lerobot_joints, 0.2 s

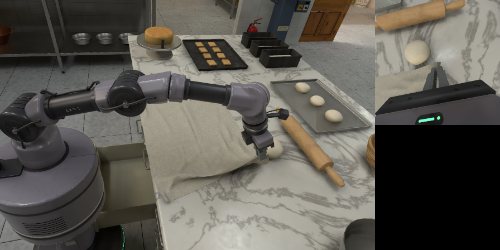R joints 108 62 30 -13 77 -44, -166 -712 947, 2 -41 -91, -100 -3 0, 8. Torso joints 28. Camera -628 -283 1533, 72 -24 -65, -25 -97 9
{"j1.pos": 108.3, "j2.pos": 61.7, "j3.pos": 30.4, "j4.pos": -12.7, "j5.pos": 77.1, "j6.pos": -43.8, "grip.pos": 8, "t1.pos": 27.8}

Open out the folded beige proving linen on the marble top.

{"j1.pos": 108.1, "j2.pos": 62.0, "j3.pos": 26.7, "j4.pos": -14.5, "j5.pos": 81.5, "j6.pos": -44.7, "grip.pos": 8, "t1.pos": 27.7}
